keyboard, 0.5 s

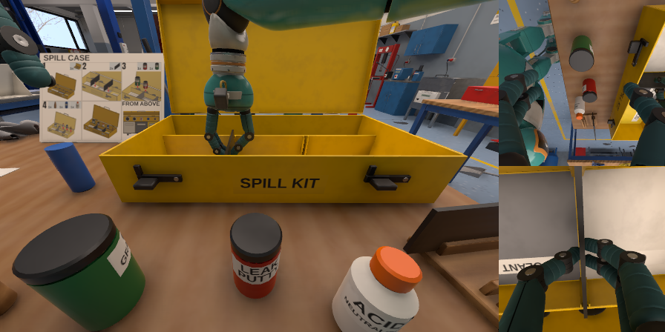R -43 152 329, -4 100 -1, -100 -4 0, 0, tips 0 -8 145, 12 8 146, -12 7 146. L -179 -3 91, 26 97 -2, 9 0 100, 104, tips 0 62 145, 12 -60 146, -12 -60 146. Base. Head 0 30. Camera 1065, 0 50 87, 100 0 0

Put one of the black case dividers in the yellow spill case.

R> r1 thumb 0 -6 6 index 0 5 3 middle 0 5 4
